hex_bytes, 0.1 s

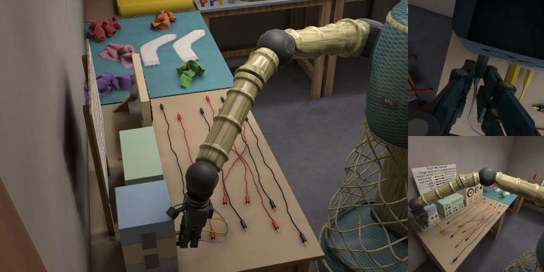R -79 1089 985, -20 98 -3, -20 -1 98, 15. Base. Camera 1193, -2 59 81, 100 3 0

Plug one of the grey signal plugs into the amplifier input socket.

800800800800800800C79800800800
